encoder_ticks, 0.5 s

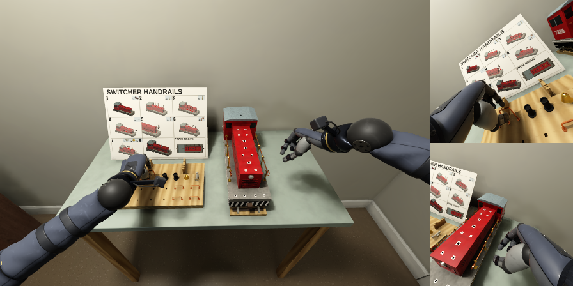R joints 71 71 -71 117 -111 50 -122, 535 -231 977, 4 42 -90, 100 0 5, 4, tips 15 32 125, 16 60 125, 6 43 74, -10 40 66, -21 39 59. L joints 25 48 -42 120 -1 -65 67, 571 228 871, 45 -2 -89, -89 -14 -44, 5, tips 14 -32 125, 15 -62 126, 6 -43 75, -10 -40 66, -21 -39 60. Torso joints 655. Base. Camera 135 -2 1375, 76 -2 -65, -2 -100 0
2857,2859,1245,3385,789,2621,663,4,15,32,125,16,60,125,6,43,74,-10,40,66,-21,39,59,2333,2589,1570,3411,2034,1307,2814,5,14,-32,125,15,-62,126,6,-43,75,-10,-40,66,-21,-39,60,655,0,0,2048

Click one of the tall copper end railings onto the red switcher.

2858,2859,1245,3385,790,2621,663,4,15,32,124,15,60,125,6,44,74,-10,40,67,-21,39,59,2366,2609,1543,3414,2074,1312,2773,5,14,-32,124,15,-62,126,6,-43,75,-10,-40,66,-21,-40,59,655,0,0,2048
